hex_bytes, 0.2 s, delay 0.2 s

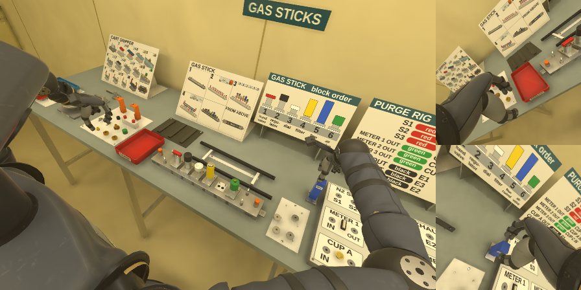R 408 536 483, -1 100 0, 52 0 86, 41, tips 15 19 124, 24 74 125, 6 75 125, -10 40 66, -21 39 60. L -399 486 630, 0 100 0, -51 0 -86, 43, tips 15 -18 125, 23 -76 126, 6 -75 125, -10 -40 66, -21 -39 59. Base. Camera 1520, 5 66 75, 100 -8 0

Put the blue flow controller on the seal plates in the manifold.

7F680880D8008008009298008008008008008008008008008008008008008008008008008008008008008E1800800800800800800800800800800800800800800800800800800
